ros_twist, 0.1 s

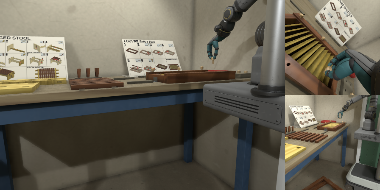R 453 -65 918, 1 -1 -100, 100 3 1, 11, tips 13 24 104, 18 48 105, 3 48 105. Base. Camera -389 582 893, 94 -29 -17, -30 -95 -2

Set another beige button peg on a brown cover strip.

twist: {linear: {x: -0.078, y: 0.173, z: 0.006}, angular: {x: -0.02, y: -0.01, z: 0.42}}
gripper: {position: 0.000}
thumb: {thumb_x: 0.000, thumb_y: 0.000, thumb_z: 0.000}
index: {index_x: 0.000, index_y: 0.000, index_z: 0.000}
middle: {middle_x: 0.000, middle_y: 0.000, middle_z: 0.000}
cmd_vel: {linear: {x: 0.000, y: 0.000}, angular: {z: 0.00}}
